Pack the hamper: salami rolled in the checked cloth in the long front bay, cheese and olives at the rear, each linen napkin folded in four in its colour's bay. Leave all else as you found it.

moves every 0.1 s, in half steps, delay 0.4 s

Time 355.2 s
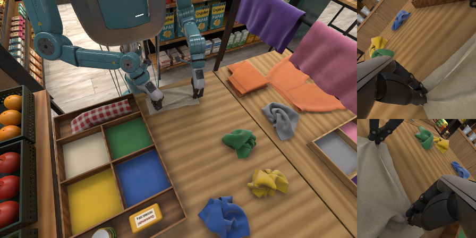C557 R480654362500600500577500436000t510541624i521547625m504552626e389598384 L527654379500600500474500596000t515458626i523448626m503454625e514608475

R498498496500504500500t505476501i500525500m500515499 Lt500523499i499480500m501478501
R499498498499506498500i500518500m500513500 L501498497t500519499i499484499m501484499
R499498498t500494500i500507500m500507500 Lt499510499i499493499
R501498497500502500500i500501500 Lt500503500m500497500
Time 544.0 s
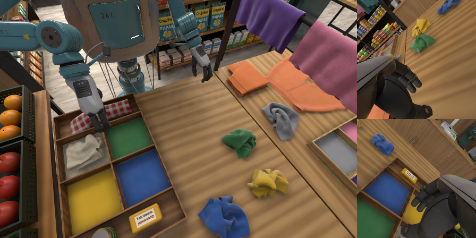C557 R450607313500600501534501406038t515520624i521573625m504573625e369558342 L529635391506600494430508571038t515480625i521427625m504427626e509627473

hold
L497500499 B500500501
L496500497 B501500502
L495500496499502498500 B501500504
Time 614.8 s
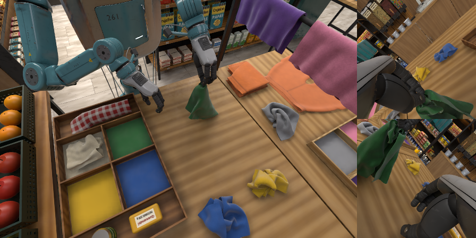C557 R482622338514598490581483443038t515520624i521573626m504573626e387607354 L525602351510598482451521585000t514457623i519445625m504448624e527608432

hold
hold
hold
hold
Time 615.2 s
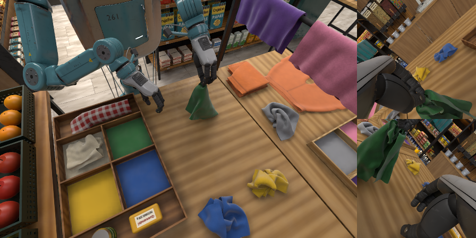C557 R482622338514598490581483443038t515520624i521573626m504573626e387607354 L525602351510598482451521585000t514457623i519445625m504448624e527608432

hold
hold
hold
hold
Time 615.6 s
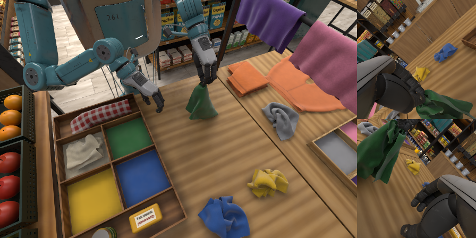C557 R482622338514598490581483443038t515520624i521573626m504573626e387607354 L525602351510598482451521585000t514457623i519445625m504448624e527608432

hold
hold
hold
hold
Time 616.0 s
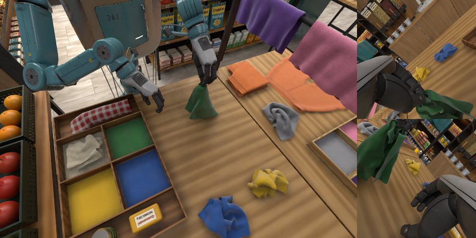C557 R482622338514598490581483443038t515520624i521573626m504573626e387607354 L525602351510598482451521585000t514457623i519445625m504448624e527608432

R503500505496494502500t500502500i500498500m500498500
R506500512495488503500t500507499i500496499m500498499
R511500521491480505500t500503500i500497500m500498500
R516502526488474506500t500503500i500498500m500499500
R518502527489472508500t501508498i500494499m500497499
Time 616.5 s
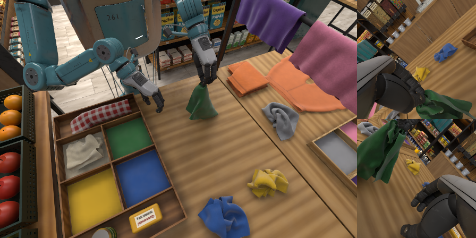C557 R482622339514598490582482445038t515520624i521573626m504573625e387607354 L525602351510598482451521585000t514457623i519445625m504448624e527608432

R518502527489472508500t500499500i500499500m500499500
R518502527488472506500t500505499i500496499m500498499
R519502524488470506500t499497501i500502501m500499501
R520502521489470508500t500502500i500498500m500499500
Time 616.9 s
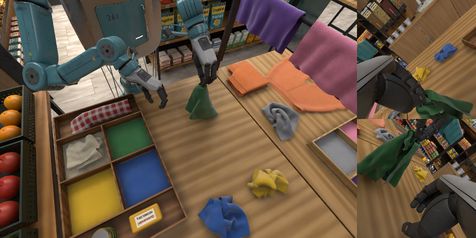C557 R484622343512598485589482459030t515525624i521569625m504571625e388606353 L525602351510598482451521585000t514457623i519445625m504448624e527608432

R524502519489472508500t500497501i500502501
R524504517488472506500m500499500
R524504515488472506500i500502500
R523502510488472506500
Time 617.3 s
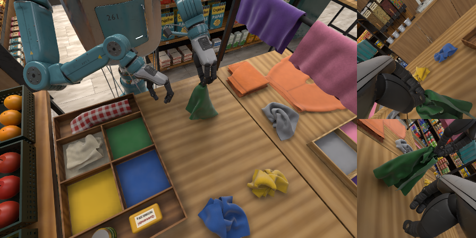C557 R489623348511597477598486484026t515527624i521567625m504569625e393603351 L525602351510598482451521585000t514457623i519445625m504448624e527608432

R524504508488470504500
R526504507488470502500
R526504507488472502500
R528504506488472499500
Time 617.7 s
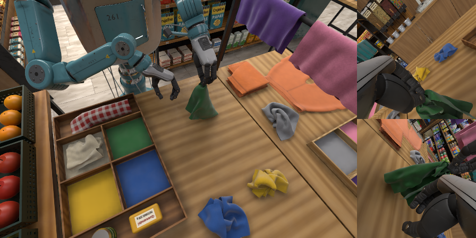C557 R494623351511595470599490505028t515526624i521568625m504568625e397600349 L525602351510598482451521585000t514457623i519445625m504448624e527608432

R528506506488470499500
R530506505488470499500
R530508505489470501500
R531508504488470502500
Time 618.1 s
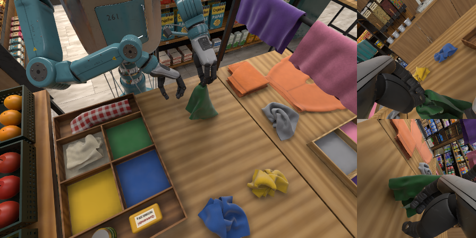C557 R500624352517592465596493528028t515526624i521568625m504568625e401598348 L525602351510598482451521585000t514457623i519445625m504448624e527608432

R529508503487472500500
R523506501490478498500
R519504501493484499500
R512500501497490499500
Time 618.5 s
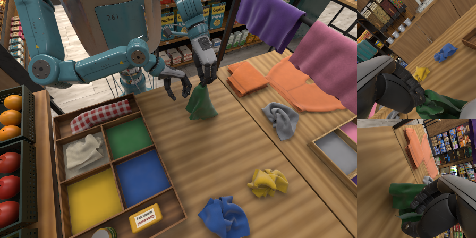C557 R506626353524589462588497546028t515526624i521568625m504568625e404595347 L525602351510598482451521585000t514457623i519445625m504448624e527608432

R503500501500496500500
hold
hold
R501504497
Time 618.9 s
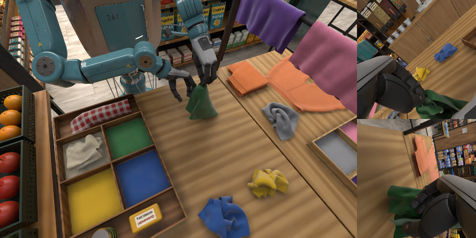C557 R511627354530586460580500560028t515526624i521568625m504568625e409592347 L525602351510598482451521585000t514457623i519445625m504448624e527608432

R504510495
R507514492
R508518489
R508518489
R508518489
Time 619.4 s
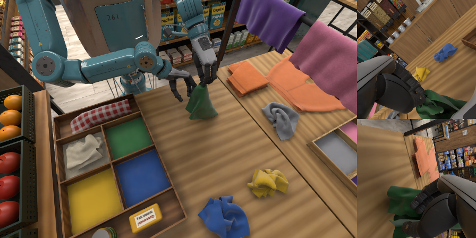C557 R511627353530587460580500560028t515526624i521568625m504568625e409592347 L525602351510598482451521585000t514457623i519445625m504448624e527608432

R508518489
R508520489
R508520489
R510518488
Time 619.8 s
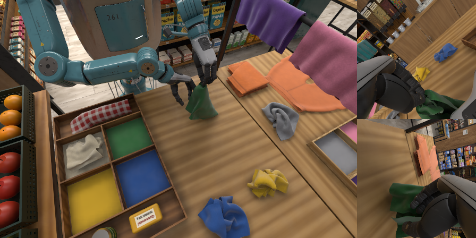C557 R513631351530587460580500560028t515526624i521568625m504568625e410593348 L525602351510598482451521585000t514457623i519445625m504448624e527608432

R508518489
R508518489
R507514492
R506510495
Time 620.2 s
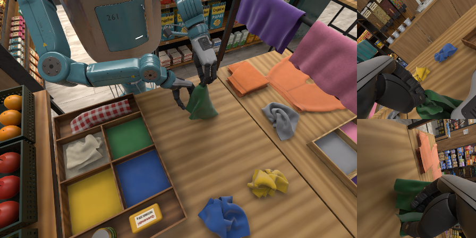C557 R514635349530587460580500560028t515526624i521568625m504568625e411594349 L525602351510598482451521585000t514457623i519445625m504448624e527608432

hold
R500502500
hold
hold
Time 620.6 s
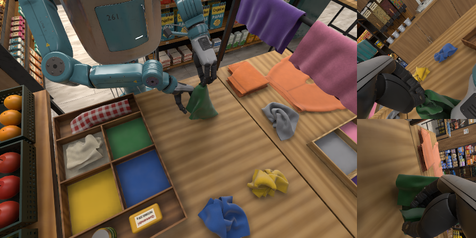C557 R516638347530587460580500560028t515526624i521568625m504568625e413595350 L525602351510598482451521585000t514457623i519445625m504448624e527608432

hold
hold
hold
hold
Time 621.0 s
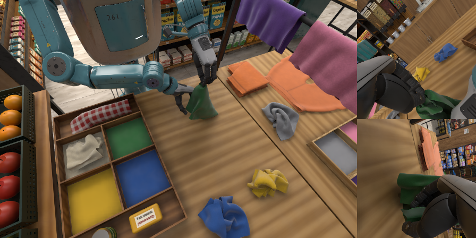C557 R517639347530587460580500560028t515526624i521568625m504568625e413595350 L525602351510598482451521585000t514457623i519445625m504448624e527608432

hold
hold
R500496500
R500492500
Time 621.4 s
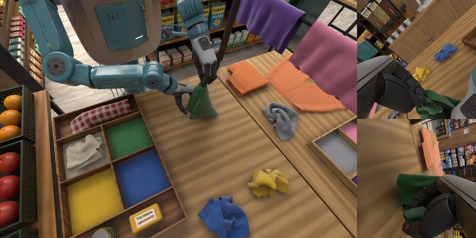C557 R517639347530587460580500560028t515526624i521568625m504568625e413595350 L525602351510598482451521585000t514457623i519445625m504448624e527608432

R502490499
R500492500
hold
R500498500
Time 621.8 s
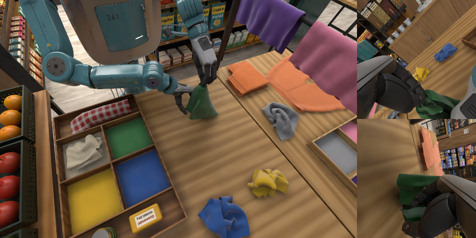C557 R517638346530587460580500560028t515526624i521568625m504568625e413594350 L525602351510598482451521585000t514457623i519445625m504448624e527608432

hold
hold
hold
Rt500504500i500496500m500496500
Rt500505500i500495500m500495500
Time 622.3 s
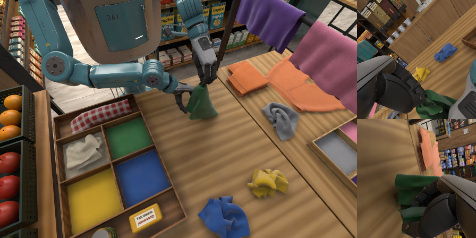C557 R517637346530587460580500560028t515526624i521568625m504568625e413594350 L525602351510598482451521585000t514457623i519445625m504448624e527608432

Rt500505500i500495500m500495500
Rt500504500i500495500m500495500
Rt500504500i500495500m500495500
Rt500504500i500495500m500495500
Rt500504500i500495500m500495500
Rt499505500i500495500m500495500
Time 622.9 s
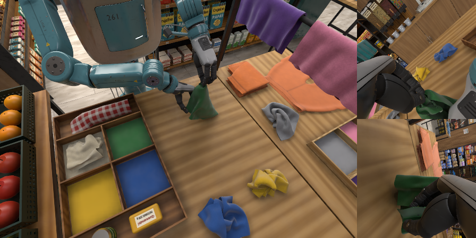C557 R517637346530587460580500560019t515530624i521564625m504563625e413594350 L525602351510598482451521585000t514457623i519445625m504448624e527608432

Rt499505500i500494500m500495500
Rt500505500i500494500m500495500
Rt500505500i500494499m500495500
Rt500505500i500494498m500495500
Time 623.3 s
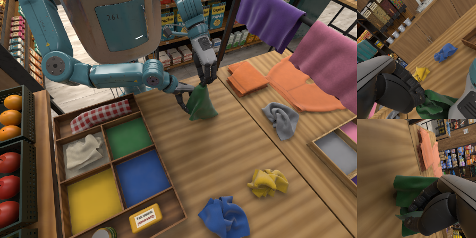C557 R517637346530587460580500560007t516535624i521557626m504557625e413594350 L525602351510598482451521585000t514457623i519445625m504448624e527608432

Rt500507499m500495499
Ri500496499m500498499
Rt502514495i499492497m500495497
Rt503524490i498485493m501492495
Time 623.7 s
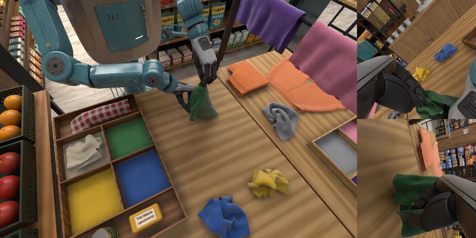C557 R517637346530587460580500560000t515539625i521552626m504551626e413594350 L525602351510598482451521585000t514457623i519445625m504448624e527608432

Rt504529486i497481491m501490494
Rm501491495
Ri495483492
hold
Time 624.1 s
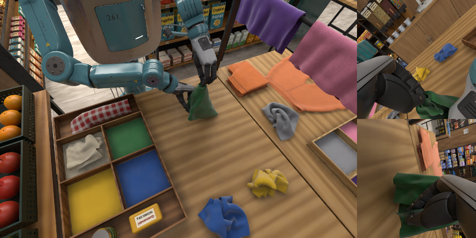C557 R517637346530587460580500560000t515540625i522550626m504549626e413594350 L525602351510598482451521585000t514457623i519445625m504448624e527608432

hold
hold
hold
hold
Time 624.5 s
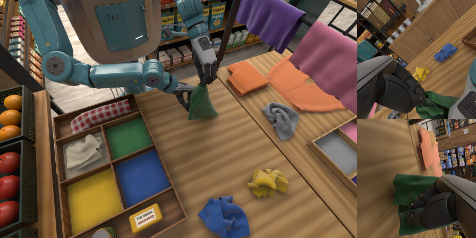C557 R517637346530587460580500560000t515542625i523550625m503547624e413594350 L525602351510598482451521585000t514457623i519445625m504448624e527608432

hold
hold
hold
hold
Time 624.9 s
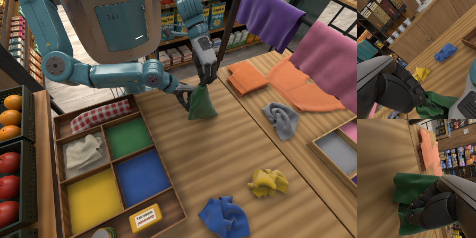C557 R517637346530587460580500560000t515542624i523550625m503547624e413594350 L525602351510598482451521585000t514457623i519445625m504448624e527608432

hold
hold
hold
hold
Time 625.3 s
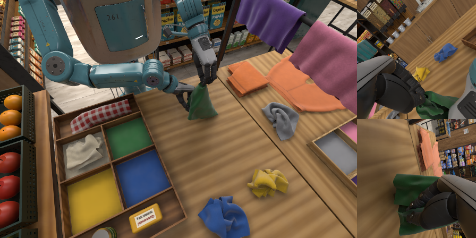C557 R517637346530587460580500560000t515542624i523550625m503547624e413594350 L525602351510598482451521585000t514457623i519445625m504448624e527608432

hold
hold
hold
hold
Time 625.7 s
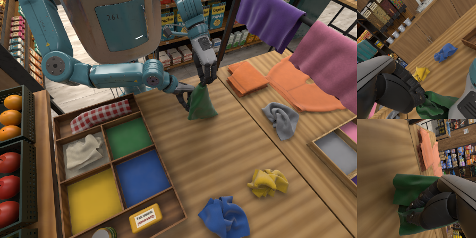C557 R517637346530587460580500560000t515542624i523550625m503547624e413594350 L525602351510598482451521585000t514457623i519445625m504448624e527608432

Le490506498
Le467516493
L499500498e446524487
Le435524484
Le431522484
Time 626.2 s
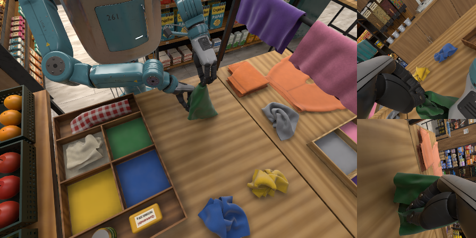C557 R517637346530587460580500560000t515542624i523550625m503547624e413594350 L525602351510598482451521585000t514457623i519445625m504448624e527608432

Re502492495 Le434516485
L501500502
hold
hold
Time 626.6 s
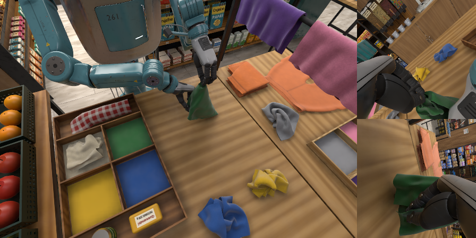C557 R517637346530587460580500560000t515542624i523550625m503547624e413594350 L525602350510598482451521585000t514457623i519445625m504448624e513613429

hold
hold
hold
hold
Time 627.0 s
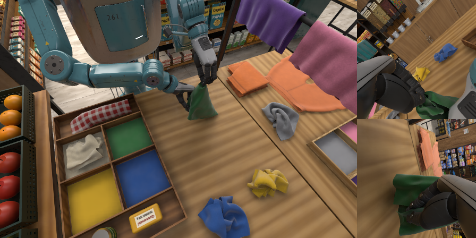C557 R517637346530587460580500560000t515542624i523550625m503547624e413593349 L525602351510598482451521585000t514457623i519445625m504448624e509614428

R492494502504502503500 L497498504
R481488503506504503500 L495494507499502498500e509500504
R471480504508508503500 L493490513497506499500e516500510
R463476506513510502500 L490488516497506499500e519502510
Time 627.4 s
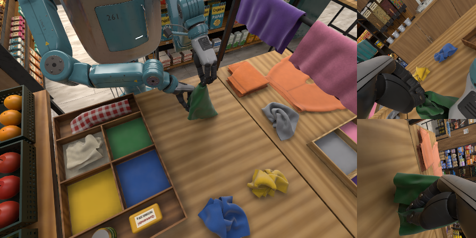C557 R517637346530587460580500560000t515542624i523550625m503547624e413593349 L525602351510598482451521585000t514457623i519445625m504448624e509614428

R460472505513510504500 L490490519497506499500e520502512
R461470507514508506500 L489490517499508498500e520500512
R462468509516508505500 L490490519499508498500e520500512
R463468508516510505500 L490490519497508499500e518500513
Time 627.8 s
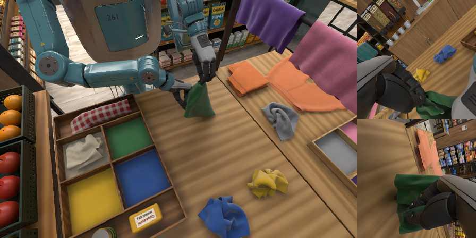C557 R511633348526590464583498556000t515542624i523550625m503547624e408593347 L524601353511597480454522586000t514457623i519445625m504448624e512614430

R463468508515508503500 L490492519497510499500e520502517
R465466507515508503500 L490492519497512499500e523500518
R463466508515508503500 L489492522497512499500e523500518
R465464507513508504500 L489492522497512499500e522500520
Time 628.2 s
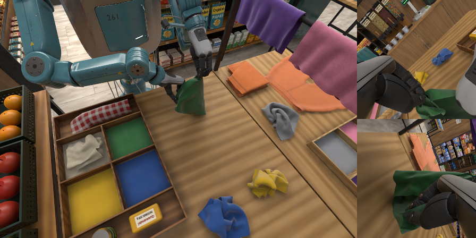C557 R502627350521594473587495550000t515542624i523550625m503547624e402591344 L521598357511597478459525588000t514457623i519445625m504448624e516615433

R466464509513506504500 L491494521497512499500e522500520
R469462509515508503500 L491494521497514499500e523500522
R471462509515508503500 L490496519496514500500e522502525
R473460509516508501500 L489498517496514500500e520502526
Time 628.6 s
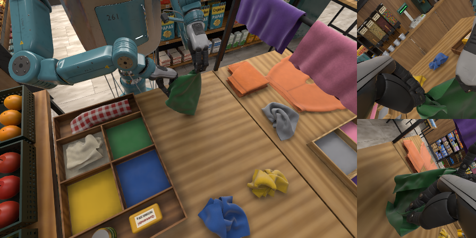C557 R494619352518597482589492544000t515542624i523550625m503547624e396589342 L519597361509596475468527591000t514456622i519445625m504448624e520615437

R475460513516510501500 L491500518496514500500
R508510498496498500500 L503500496500496500500t501503503i502501501m500501502
L507500487
R509516495 Li501503501
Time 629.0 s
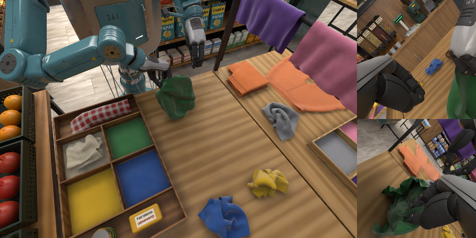C557 R488611354515598492592489538000t515543624i523550625m503547624e391586340 L517596365507595471477530593000t514454622i519447624m504448623e525615442

Lt501494498i500506498m500502499
Lt502483493i499513494m500506497
Lt503475489i498517492m500508496
Lt504476488i498517492m501508496
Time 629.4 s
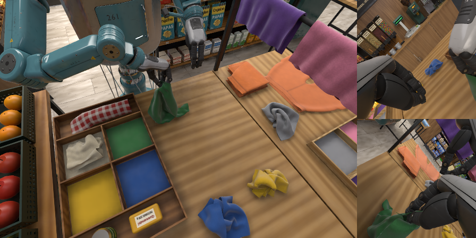C557 R489612354515598490592490539000t515543624i523550625m503547624e392587340 L517596364508595471476530592000t515457624i521446626m504449625e525615441

Li496515493
Lt503484492i495508496
Lt504484492i498511494
Li499512494
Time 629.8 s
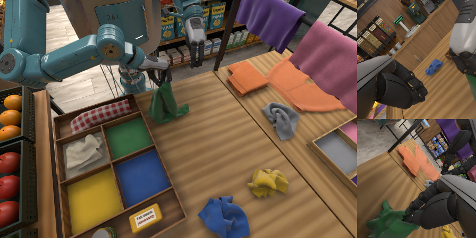C557 R489612354515598490592490539000t515543624i523550625m503547624e392587340 L517596365508595471476530592000t515448621i525454623m504450624e525615441

hold
Li497511494m500508496
Li495509496
Li495507496
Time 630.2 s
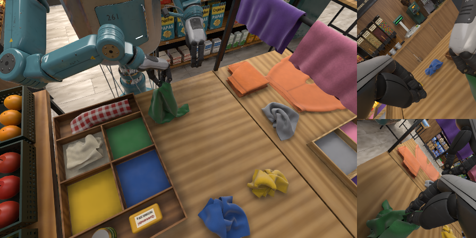C557 R489612354515598490592490539000t515543624i523550625m503547624e392587340 L517596365508595471476530592000t514448621i522453623m505449625e525615441

L500502500t503486492
L503510501503506501500t503496497i498503498m500500498
L508522503504510500500t501517502i499487501m500487501
L513536504506516499500t501531504i500479503m500482502
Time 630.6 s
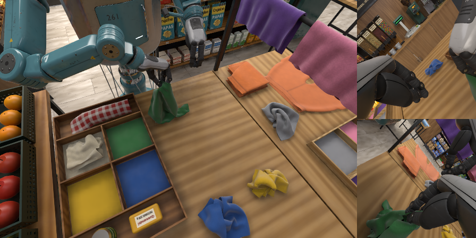C557 R489612354515598490592490539000t515543624i523550625m503547624e392587340 L517596365508595471476530592000t515447621i523453624m504450625e525615441

L518546504509520500500i501481502m500486501
L518552504510522502500t503527505i501481503m500486501
L519552506510524502500i499491500
L519552506509524500500e508504532
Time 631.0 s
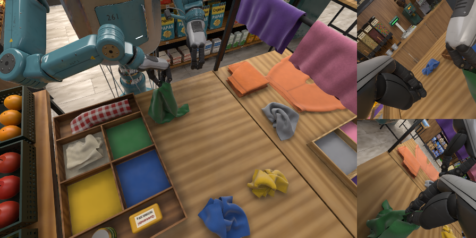C557 R489612354515598490592490539000t515543624i523550625m503547624e392587340 L518600365506596473482527595000t512451619i522448623m504441624e526616445

L518552504509522500500i499498500
L518552504509522500500
L518550504509524500500
L518550504509524500500
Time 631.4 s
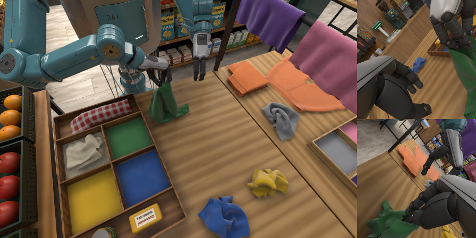C557 R489612354515598490592490539000t515543624i523550625m503547624e392587340 L522612367501598480499520598035t515478624i522428625m504428625e529617453

L516550505509522500500
L513542504509518500500
L510528502506512499500
L505514502503506501500
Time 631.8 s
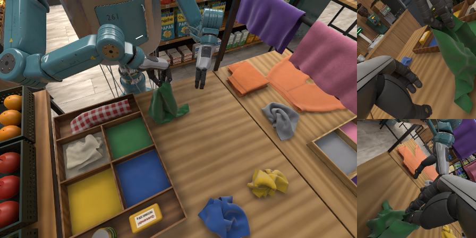C557 R489612354515598490592490539000t515543624i523550625m503547624e392587340 L526623368499599487516513598036t515479624i521428625m504427625e532616458

hold
L500500500500500500500
L500500500
L502500499
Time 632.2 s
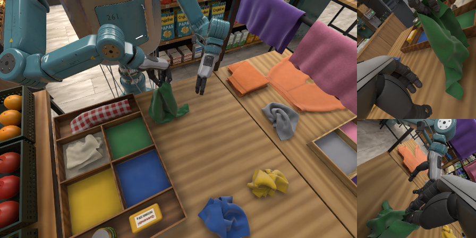C557 R489612354515598490592490539000t515543624i523550625m503547624e392587340 L528629369497600492526509596036t515479624i521428625m504427625e533615459

R508500503500498500500 L508500503 B499499497
R518500504500496500500 L516500510500496500500 B498498493
R527500508500496500500 L524500517500494500500 B497497489
R533500512500494500500 L531500520500494500500 B496495485
R539500514500492500500 L534500523500494500500 B495494482
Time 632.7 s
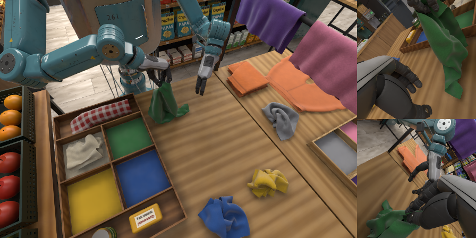C557 R489612354515598490591490539000t515543624i523550625m503547624e392587341 L528630369497600492526509596036t515479624i521428625m504427625e533615459

R540500513500492500500 L537500524500492500500 B494494481
R543498514500494500500 L537500524502492499500 B494495482
R539498514500494500500 L534500523502494499500 B495495484
R532500510500494500500 L530500518500494500500 B497496487
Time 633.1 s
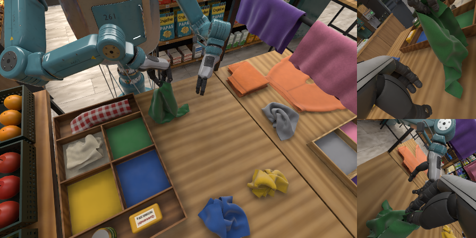C557 R489612354515598490591490539000t515543624i523550625m503547624e392586343 L528630368497600492526509596036t515479624i521428625m504427625e533614459

R521502505499496498500 L520500512 B498497491
R513500502 L512500505500498500500 B499499495
hold
hold
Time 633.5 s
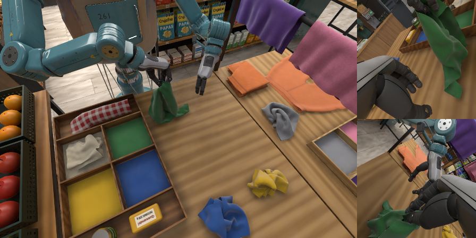C557 R489612354515598490592490539000t515543624i523550625m503547624e392585347 L528630369498600492526508596036t515479624i521428625m504427625e532613460

hold
hold
L495506498500494500500t500497500i500504500m501504500
L488514499502486499500i500503500m501501500
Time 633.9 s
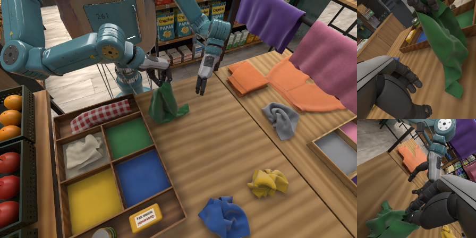C557 R489612354515598490592490539000t515543624i523550625m503547624e392585348 L528630369497600492526508596036t515479624i521428625m504427625e532613460

L481520499504478500500t501488498i500508498m500504499
L478524496504474500500t500499500i500502500m500501500
L475526495504472500500t500492498i500506499m500504499
L473528496504470500500t499504501i500498501m500501500
